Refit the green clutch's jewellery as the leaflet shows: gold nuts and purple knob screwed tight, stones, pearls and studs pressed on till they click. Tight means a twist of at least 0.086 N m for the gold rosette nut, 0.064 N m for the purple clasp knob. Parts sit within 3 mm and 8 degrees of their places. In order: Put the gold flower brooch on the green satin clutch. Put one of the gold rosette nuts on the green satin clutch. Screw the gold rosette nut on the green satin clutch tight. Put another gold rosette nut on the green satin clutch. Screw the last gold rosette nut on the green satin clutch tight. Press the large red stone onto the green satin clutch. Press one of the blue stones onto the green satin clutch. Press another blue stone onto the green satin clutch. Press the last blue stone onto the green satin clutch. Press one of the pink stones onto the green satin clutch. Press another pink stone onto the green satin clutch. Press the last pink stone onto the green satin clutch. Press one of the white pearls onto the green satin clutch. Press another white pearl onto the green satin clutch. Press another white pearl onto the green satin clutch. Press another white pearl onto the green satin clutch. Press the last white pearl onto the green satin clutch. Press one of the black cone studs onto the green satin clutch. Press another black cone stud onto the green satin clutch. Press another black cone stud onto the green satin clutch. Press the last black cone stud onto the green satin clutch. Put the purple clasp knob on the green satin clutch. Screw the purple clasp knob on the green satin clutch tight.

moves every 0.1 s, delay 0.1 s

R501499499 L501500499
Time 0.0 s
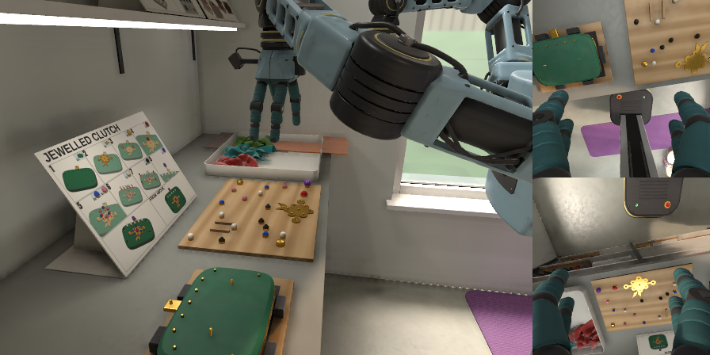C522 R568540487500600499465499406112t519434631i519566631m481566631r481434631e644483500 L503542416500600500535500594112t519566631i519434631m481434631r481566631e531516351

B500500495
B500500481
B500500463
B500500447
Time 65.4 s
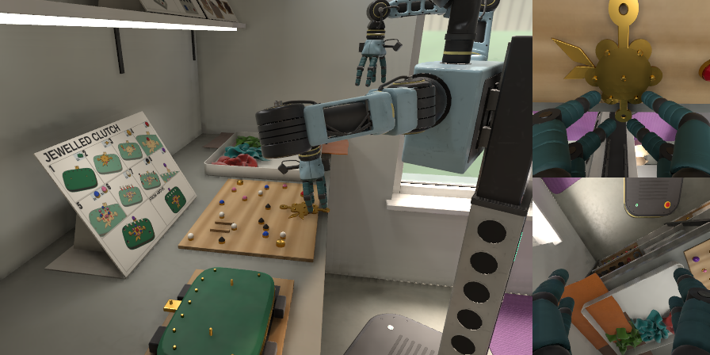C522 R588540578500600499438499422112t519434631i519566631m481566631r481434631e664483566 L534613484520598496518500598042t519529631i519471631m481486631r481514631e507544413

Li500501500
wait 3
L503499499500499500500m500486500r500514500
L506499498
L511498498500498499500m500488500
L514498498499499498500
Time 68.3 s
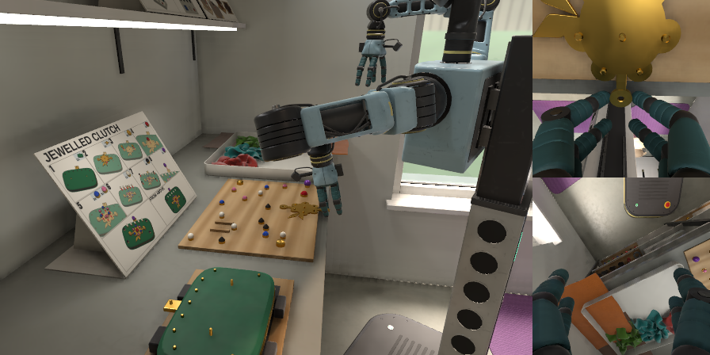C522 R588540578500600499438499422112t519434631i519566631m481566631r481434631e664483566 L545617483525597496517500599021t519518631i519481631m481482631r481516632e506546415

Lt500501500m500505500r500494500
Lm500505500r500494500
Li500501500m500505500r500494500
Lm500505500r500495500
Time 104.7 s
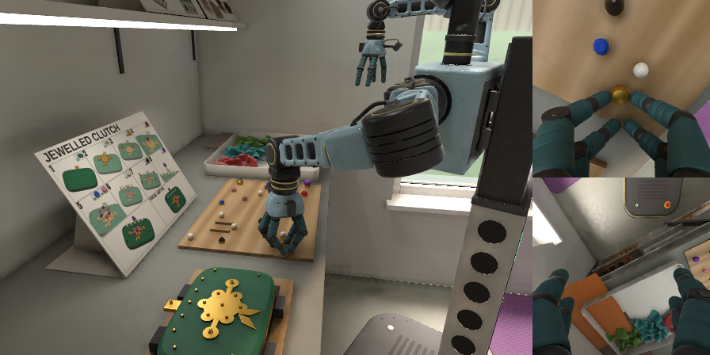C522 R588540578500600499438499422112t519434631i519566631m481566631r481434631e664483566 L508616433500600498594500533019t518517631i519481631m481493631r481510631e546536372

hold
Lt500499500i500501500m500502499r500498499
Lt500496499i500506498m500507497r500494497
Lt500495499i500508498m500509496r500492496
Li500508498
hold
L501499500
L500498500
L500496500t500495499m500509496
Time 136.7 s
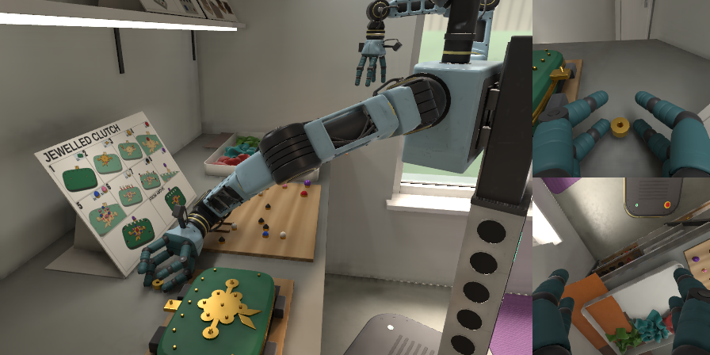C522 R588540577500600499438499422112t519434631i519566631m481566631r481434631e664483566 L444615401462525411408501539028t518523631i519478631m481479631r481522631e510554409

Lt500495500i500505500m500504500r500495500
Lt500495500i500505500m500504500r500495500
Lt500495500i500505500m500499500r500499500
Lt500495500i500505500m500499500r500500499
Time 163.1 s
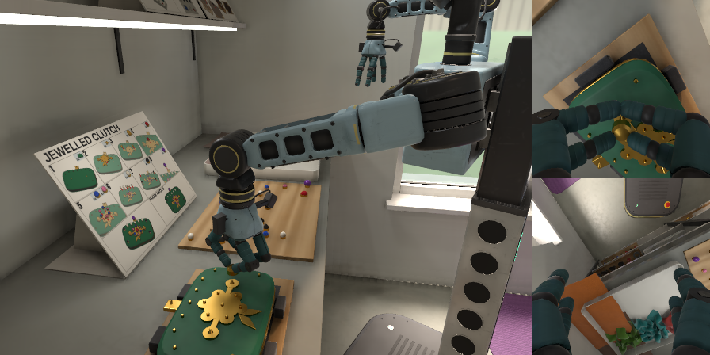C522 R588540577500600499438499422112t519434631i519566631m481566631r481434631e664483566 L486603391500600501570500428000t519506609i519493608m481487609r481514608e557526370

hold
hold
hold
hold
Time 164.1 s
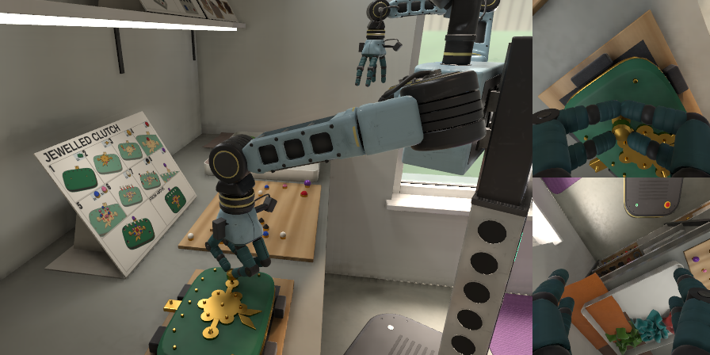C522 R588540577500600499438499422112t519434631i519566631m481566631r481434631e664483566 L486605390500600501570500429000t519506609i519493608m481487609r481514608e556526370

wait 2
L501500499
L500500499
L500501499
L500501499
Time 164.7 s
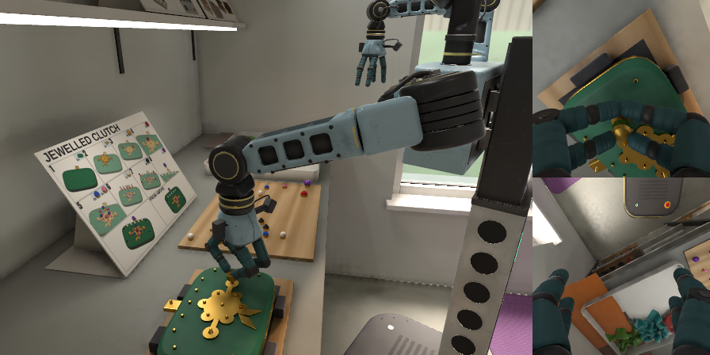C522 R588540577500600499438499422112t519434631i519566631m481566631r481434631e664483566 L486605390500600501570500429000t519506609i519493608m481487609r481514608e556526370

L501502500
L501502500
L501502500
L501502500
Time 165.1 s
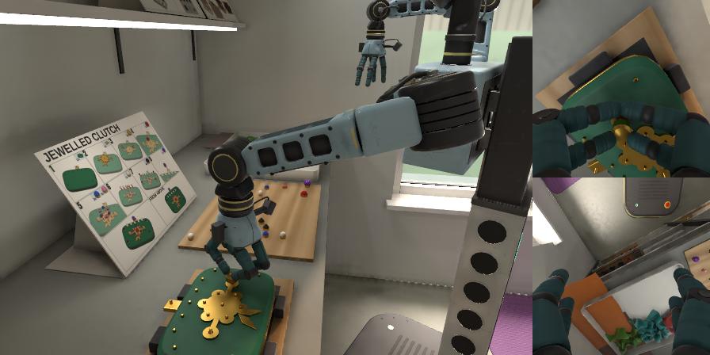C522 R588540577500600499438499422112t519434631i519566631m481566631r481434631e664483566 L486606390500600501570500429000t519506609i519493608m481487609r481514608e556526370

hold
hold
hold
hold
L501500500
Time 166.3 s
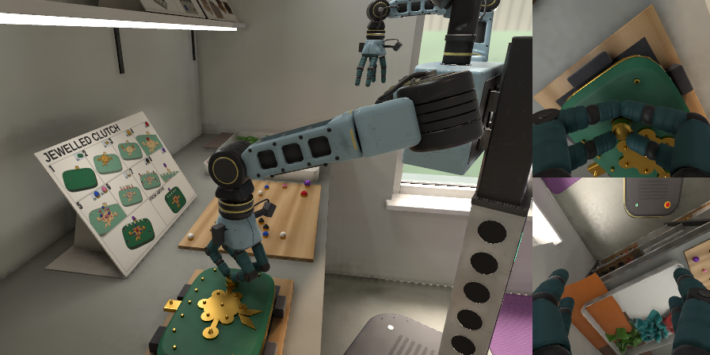C522 R588540577500600499438499422112t519434631i519566631m481566631r481434631e664483566 L486607390500600501570500429000t519506609i519493608m481488608r481513608e556527370

L502500499500512500500e502504499
L503500498500521500500
L503500497500528500500
L503500496500532500500
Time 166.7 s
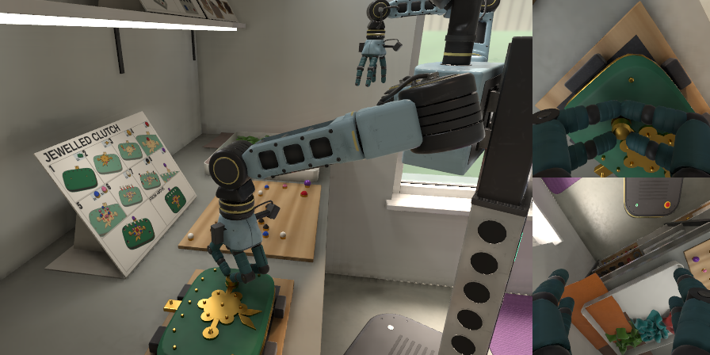C522 R588540577500600499438499422112t519434631i519566631m481566631r481434631e664483566 L486607389500600500559500419000t519506609i519493608m481488608r481513608e556527370

L503500496500534500500
L503500495500535500500
L503500495500535500500e503503499
L502500495500535500500e503504499
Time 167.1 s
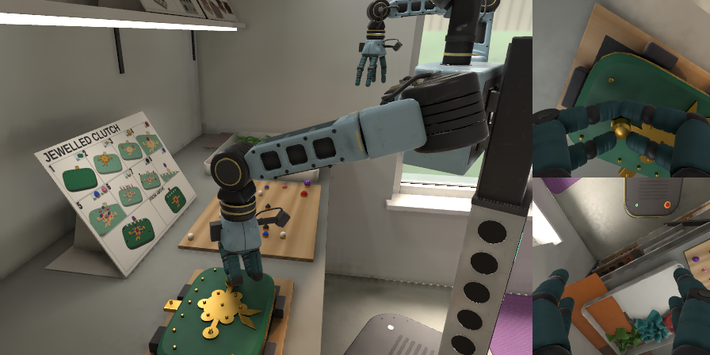C522 R588540577500600499438499422112t519434631i519566631m481566631r481434631e664483566 L487607388500600501525500403000t519506609i519493608m481488608r481513608e557527370

L501500495500535500500e502504499
L501500496500535500500e501502500
L501500496500534500500e500501500
L500500496500534500500e500502500
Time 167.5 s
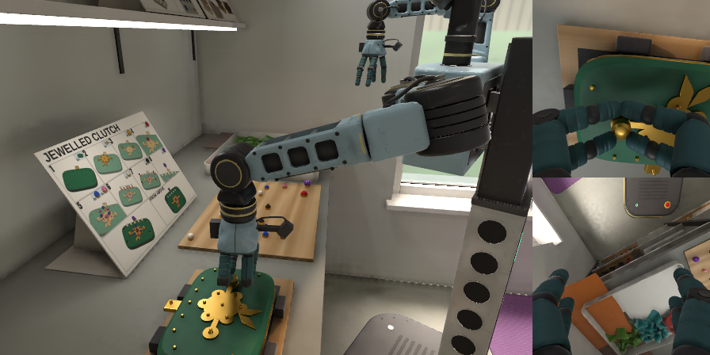C522 R588540577500600499438499422112t519434631i519566631m481566631r481434631e664484566 L487607387500600501486501401000t519506609i519493608m481488608r481513608e558528369

L500500496500534500500e499502500
L499500496500535500500e499502500
L499500496499534500500e499502500
L499500497499530500500
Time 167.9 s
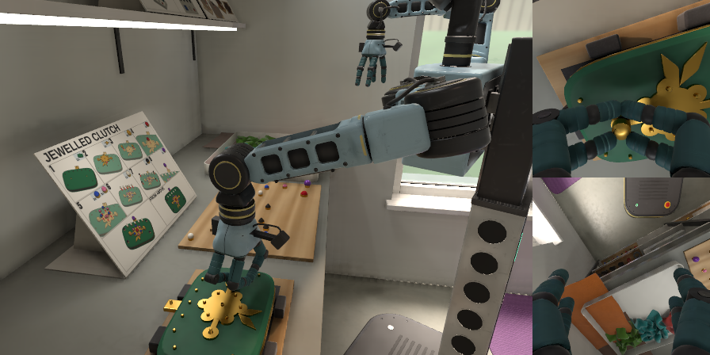C522 R588540577500600499438499422112t519434631i519566631m481566631r481434631e664484566 L487607385501600501449501414000t519506609i519493608m481488608r481513608e558528369

L499500498499523500500
L500500499500515500500
hold
hold
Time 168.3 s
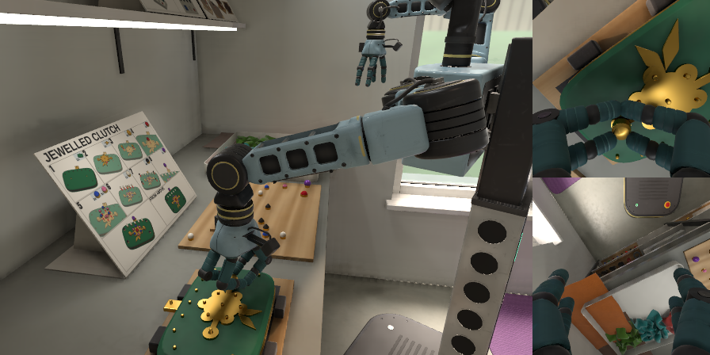C522 R588540577500600499438499422112t519434631i519566631m481566631r481434631e664484566 L486607384501600500429501429000t519506609i519493608m481488608r481513608e557529369

hold
hold
L500500500500506500500
L499500499500514500500
L498500498500525500500
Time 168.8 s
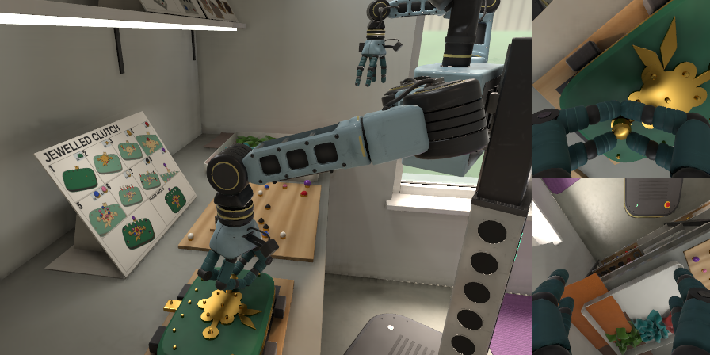C522 R588540577500600499438499422112t519434631i519566631m481566631r481434631e664484566 L486607384501600500428501431000t519506609i519493608m481488608r481513608e557529369

L497500498499533500500
L496500498499539500500e497504500
L496500498500542500500
L495500499500543500500
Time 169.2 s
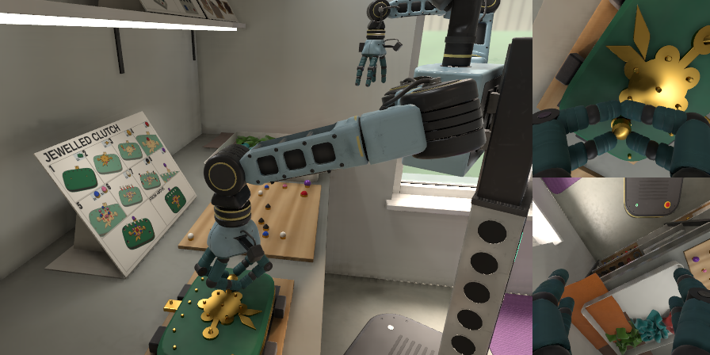C522 R588540577500600499438499422112t519434631i519566631m481566631r481434631e664484566 L485607383501600500409501458000t519506609i519493608m481488608r481513608e556529370

L495500499500543501500
L495500500500542501500
L495500500500542501500e497504500
L495500501500542500500e497504500
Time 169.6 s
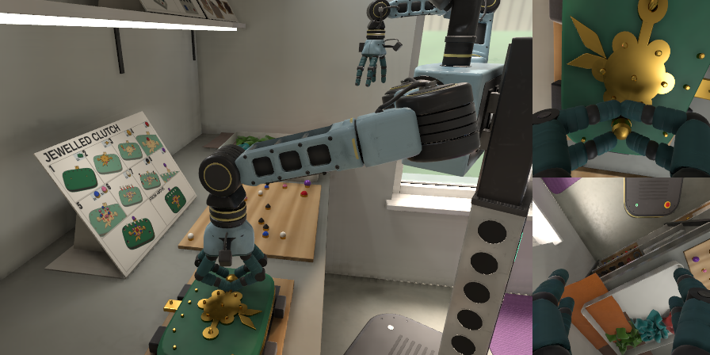C522 R588540577500600499438499422112t519434631i519566631m481566631r481434631e664484566 L483607383501600500400501505000t519506609i519493608m481488608r481513608e555530370

L495500502500543500500e495504501
L496500503500543500500e495503501
L496500504500543501500e496503501
L496500504500542501500e496502501
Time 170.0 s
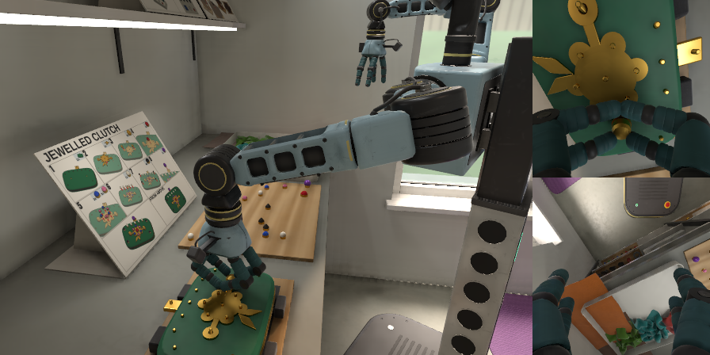C522 R588540577500600499438499422112t519434631i519566631m481566631r481434631e664484566 L481607383501600500413501550000t519506609i519493608m481488608r481513608e553531370

L497500505500541501500e496502501
L498500504500536500500
L499501504500528500500
L500501502500518500500
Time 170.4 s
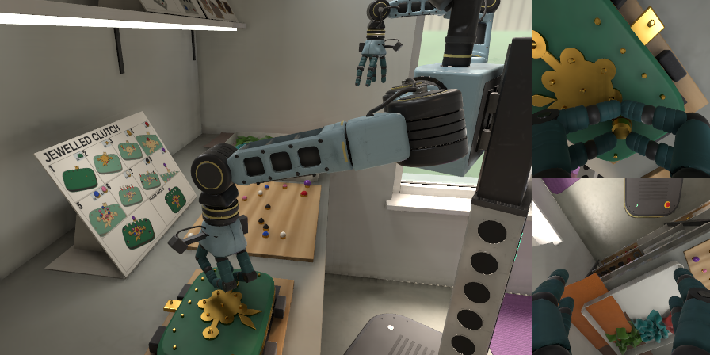C522 R588540577500600499438499422112t519434631i519566631m481566631r481434631e664484566 L480607385500600500445500583000t519506609i519493608m481488608r481513608e552532370

hold
hold
L501500500
hold
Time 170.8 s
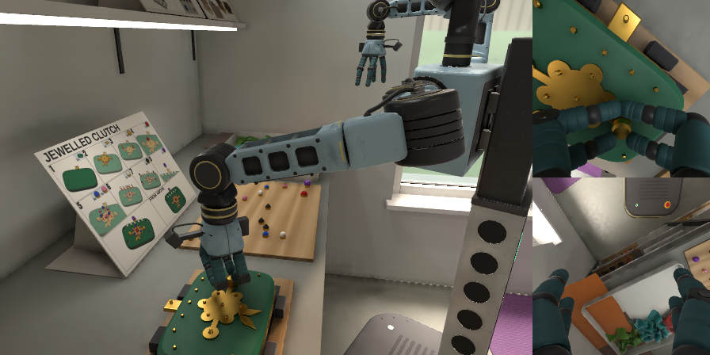C522 R588540577500600499438499422112t519434631i519566631m481566631r481434631e664484566 L480607385500600500459500591000t519506609i519493608m481488608r481513608e552532370

hold
L501500501500507501500
L500500503500516501500
L500500504500529501500
L500500506500539500500
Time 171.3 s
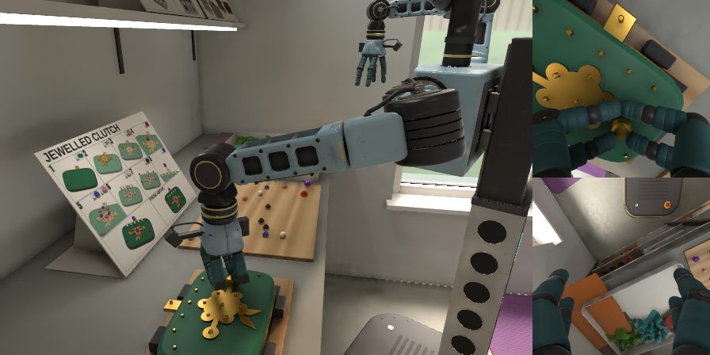C522 R588540577500600499438499422112t519434631i519566631m481566631r481434631e664484566 L480607385500600500465500594000t519506609i519493608m481488608r481513608e552532370

L501500507500546500500e499503500
L502500507500548500500e501503499
L503500507500549501500r500498499e501503499
L503500507500549501500e502501499
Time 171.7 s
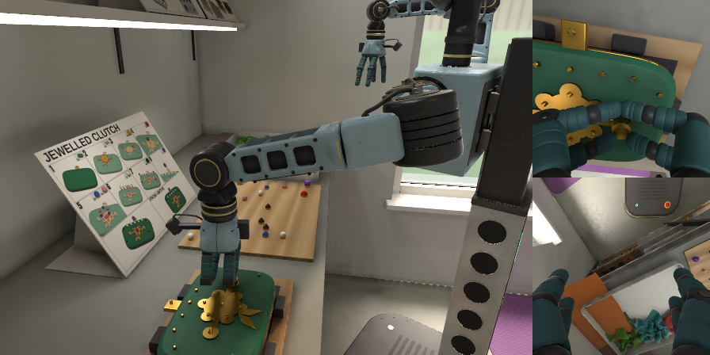C522 R588540577500600499438499422112t519434631i519566631m481566631r481434631e664484566 L479607387500600500511500599000t519506609i519493608m481488608r481512608e551532371

L504501506500550500500e501501500
L505501506500550500500e501501500
L506501505500550500500e503501499
L506501505501549500500
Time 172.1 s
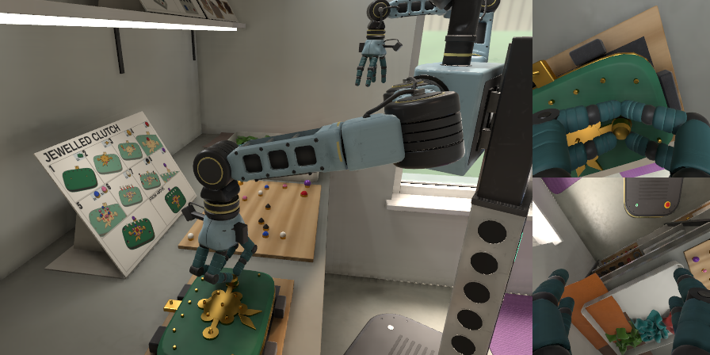C522 R588540577500600499438499422112t519434631i519566631m481566631r481434631e664484566 L480607389500600500562501579000t519506609i519493608m481488608r481512608e552533370

L506501504501549500500
L507501503500548500500
L506501502500542500500
L505501501500533500500e504501499
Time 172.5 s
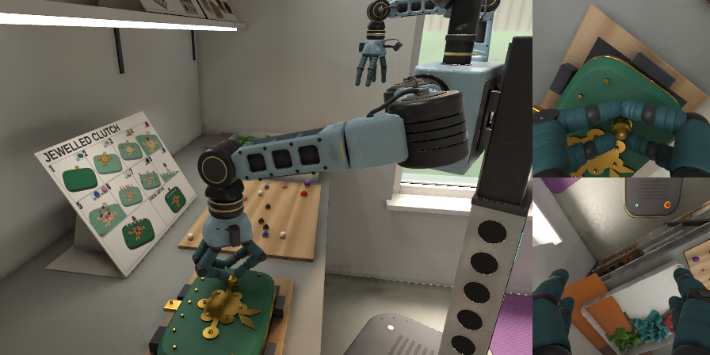C522 R589540577500600499438499422112t519434631i519566631m481566631r481434631e664483566 L482607391499600500594500534000t519506609i519493608m481488608r481512607e553532370

L504501501501521500500
hold
hold
hold
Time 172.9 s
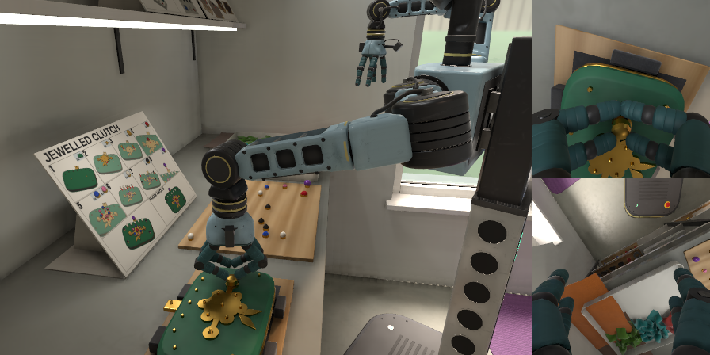C522 R589540577500600499438499422112t519434631i519566631m481566631r481434631e664484566 L483607391499600500600501505000t519506609i519493608m481488608r481512607e554532370

hold
L501501500500499500500
Lt500502500i500500499m500501500r500500499
Lt500508500i500493500m500496501r500504501
Lt500512501i500488501m500493502r500506502
L501500500t500511501r500506502
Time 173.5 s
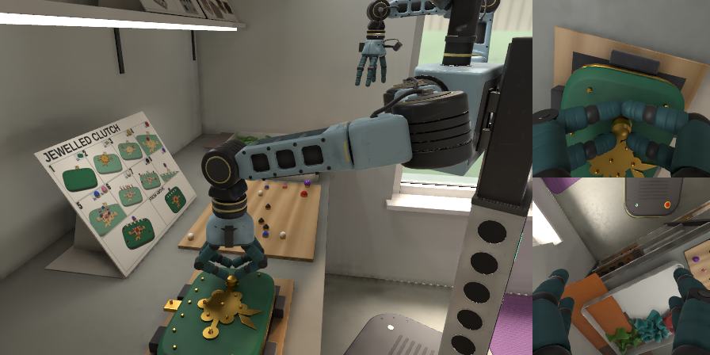C522 R588540577500600499438499422112t519434631i519566631m481566631r481434631e664484566 L483607391500600501600500504000t519508609i519492608m481487608r481513607e554532370

hold
Lm500498500
hold
L501499500500498500500
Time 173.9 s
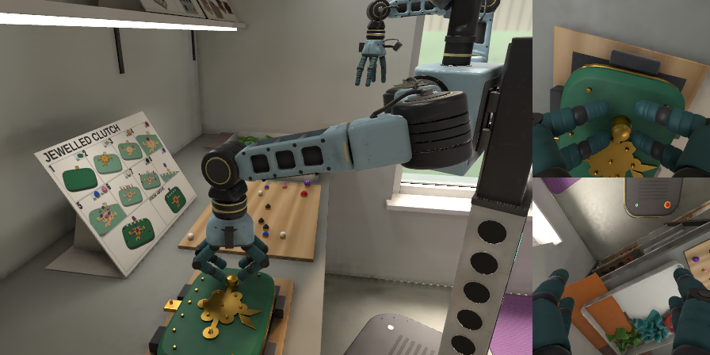C522 R588540577500600499438499422112t519434631i519566631m481566631r481434631e664484566 L483608391500600501600500504021t519519610i519481609m481481609r481519609e554532370

L499499500500489500500
L497499500500476500500
L494499499500459500500
L492500497500444500500e493502502
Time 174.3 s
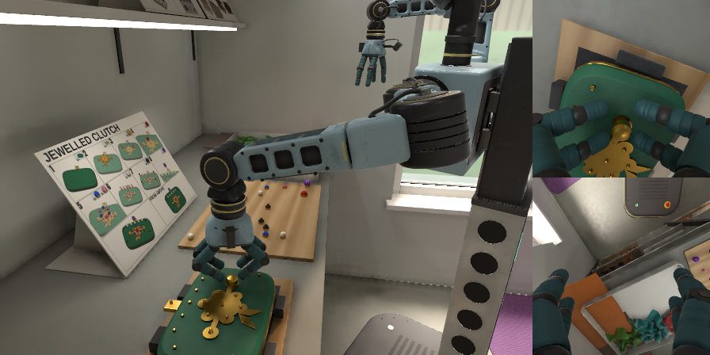C522 R588540577500600499438499422112t519434631i519566631m481566631r481434631e664484566 L482608391500600501598500519022t519519610i519481609m481481609r481519609e553532370

L492500495500435500500e493503502
L493500493500431500500e495503501
L495499492499429500500e497501501
L497499491499429501500e499499500
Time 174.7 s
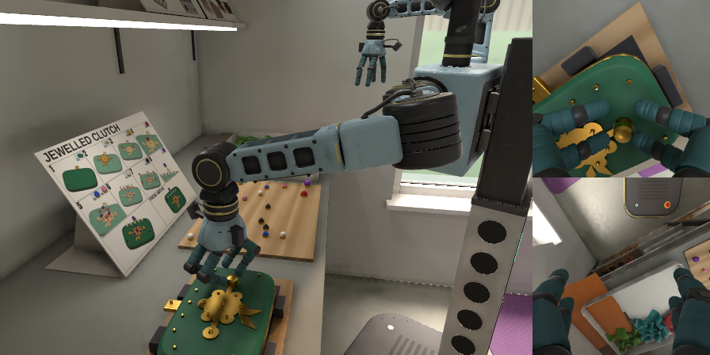C522 R588540577500600499438499422112t519434631i519566631m481566631r481434631e664484566 L479608389500600501562500579022t519519610i519481609m481481609r481519609e551533371

L499499490499429501500e501499500
L501498490500429501500e503498499
L503499489500429500500e504498499
L505498490500429500500e505497499
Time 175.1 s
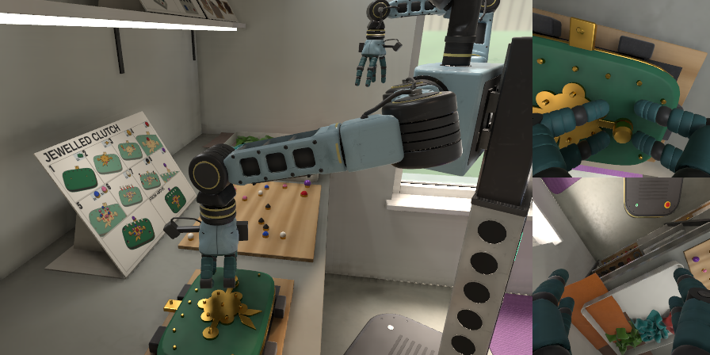C522 R588540577500600499438499422112t519434631i519566631m481566631r481434631e664484566 L479608386500600500487500599022t519519610i519481609m481481609r481519609e551533371

L507499491500429500500e505497499
L509498493499429500500e508496498
L510498495500429500500e508496498
L512499496500429500500e509496498
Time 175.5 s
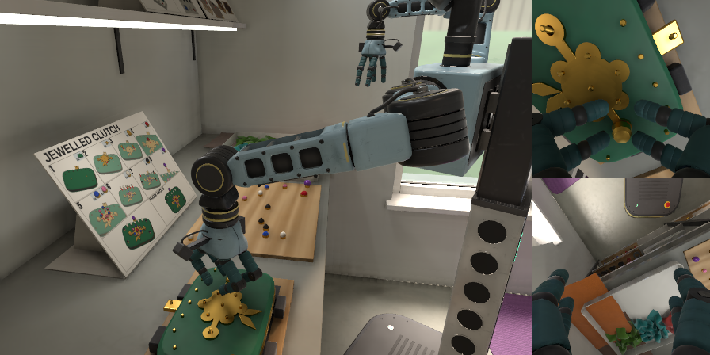C522 R588540577500600499438499422112t519434631i519566631m481566631r481434631e664484566 L481607383500600499420500560022t519519610i519481609m481481609r481519609e553532370

L512500497500429500500e509496498
L512499500500429500500e508496499
L512499502500429500500e508495499
L511499504500429500500e507495499
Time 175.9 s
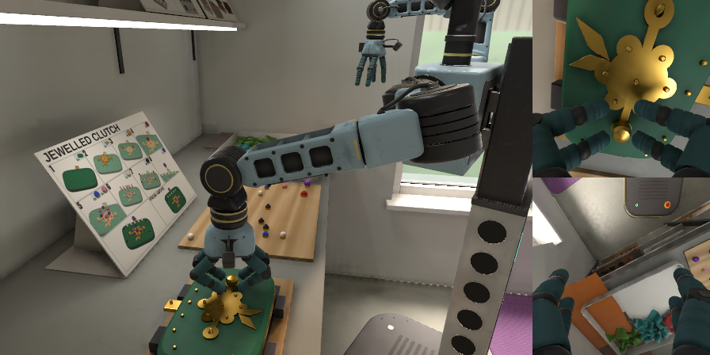C522 R588540577500600499438499422112t519434631i519566631m481566631r481434631e664484566 L484607382500600500401500484022t519519610i519481609m481481609r481519609e556530369

L511499507500429500500e506495499
L510499508500429499500e504495500
L508500510500429499500e502496500
L506500511501429500500e500497501
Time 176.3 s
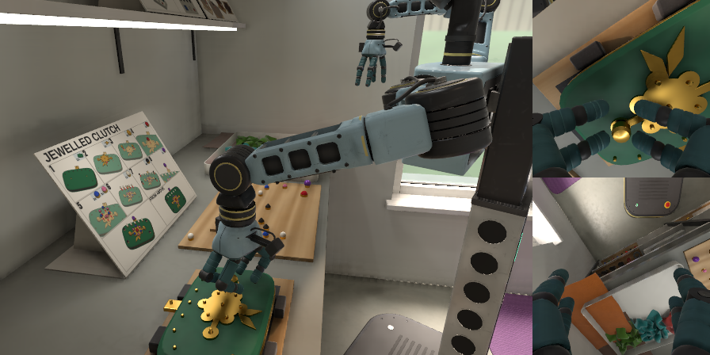C522 R588540577500600499438499422112t519434631i519566631m481566631r481434631e664483566 L487607384500600500442500418022t519519610i519481609m481481609r481519609e558528369

L503499512500429500500e499497501
L502499512500429500500e498498501
L499499511500429500500e495498501
L498499511501431500500e494499501
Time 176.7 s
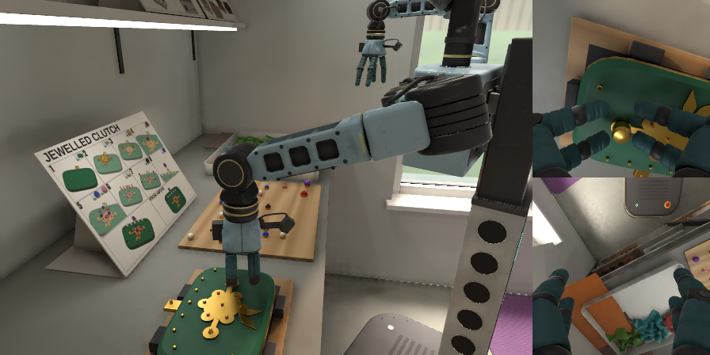C522 R588540577500600499438499422112t519434631i519566631m481566631r481434631e664484566 L488607388501600500518500402022t519519610i519481609m481481609r481519609e558527369

L497500509501440500500e494499501
L497499507500452500500e495500501
L498499503500470500500
hold
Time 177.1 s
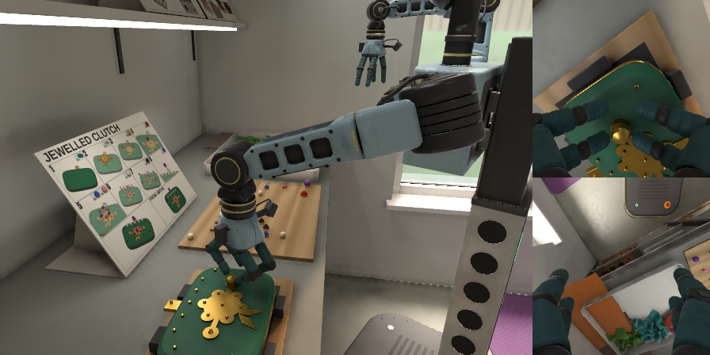C522 R588540577500600499438499422112t519434631i519566631m481566631r481434631e664484566 L487607391501600501574500433022t519519610i519481609m481481609r481519609e556527370

hold
hold
hold
L500499500t500494500i500505500m500505500r500495500
hold
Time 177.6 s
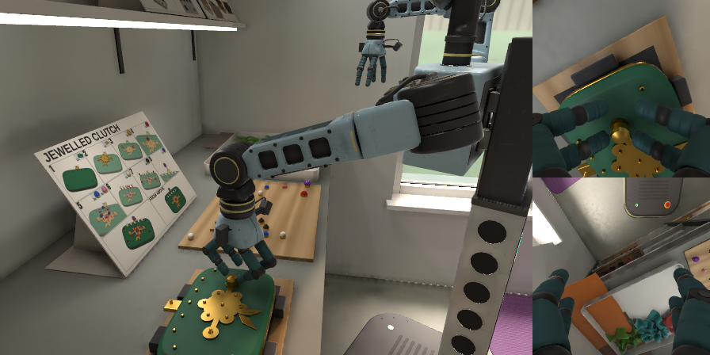C522 R588540577500600499438499422112t519434631i519566631m481566631r481434631e664484566 L486607391500600501579500439021t519519610i519481609m481481609r481519609e556527370

L499500500t500494499i500505500m500505500r500495500
Lt500494499i500505500m500505500r500495500
Lt500495500i500505500m500505500r500495500
L501499500t500495500i500505500m500499500r500500499
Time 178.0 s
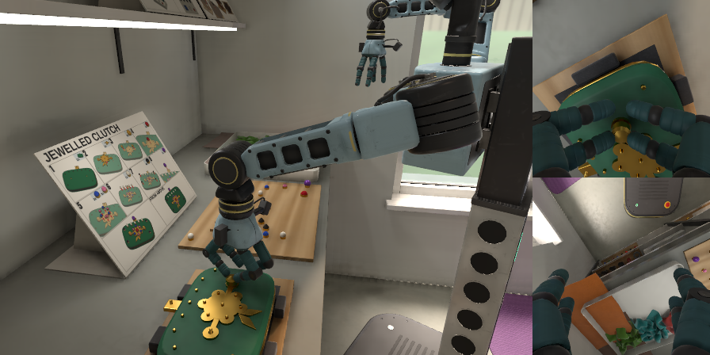C522 R588540577500600499438499422112t519434631i519566631m481566631r481434631e664484566 L486607391500600501579500439007t519511609i519487609m481486609r481514610e555527370

Lt500495500i500505499m500499499r500500499
Lt500495500i500505500
Lt500500499i500501500m500501500r500499500
Lt500500498i500502498m500504498r500496498
Lt500499498i500503497m500505498r500495498
